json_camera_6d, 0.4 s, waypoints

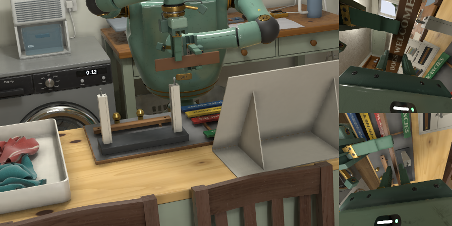R 22 -170 1680, 7 93 35, 26 32 -91, 20. L 86 -162 1704, 25 33 -91, 7 93 35, 35. Camera 1550, -7 -93 -35
{"right": {"position": [0.022, -0.170, 1.680], "rotation": [0.963, -0.156, 0.220, 0.260, 0.324, -0.910], "gripper": 0.020}, "left": {"position": [0.086, -0.162, 1.704], "rotation": [-0.965, 0.151, -0.213, 0.068, 0.933, 0.353], "gripper": 0.035}}

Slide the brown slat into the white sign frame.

{"right": {"position": [0.024, -0.156, 1.686], "rotation": [0.963, -0.156, 0.219, 0.259, 0.323, -0.910], "gripper": 0.020}, "left": {"position": [0.086, -0.162, 1.704], "rotation": [-0.965, 0.151, -0.214, 0.068, 0.933, 0.352], "gripper": 0.001}}
